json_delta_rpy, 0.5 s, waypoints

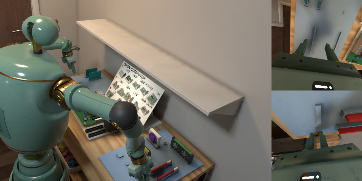R 202 -606 43, -4 -47 -88, 100 -9 0, 19. L 487 325 147, 20 -4 -98, -23 -97 0, 60. Base. Camera -404 -942 964, 68 51 -53, 66 -75 11

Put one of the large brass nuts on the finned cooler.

{"right": {"position": {"x": 30.0, "y": 18.6, "z": 47.8}, "rotation": {"roll": 0.0, "pitch": -0.1, "yaw": 1.6}, "grip": 0.00}, "left": {"position": {"x": 0.1, "y": 0.1, "z": 0.0}}}
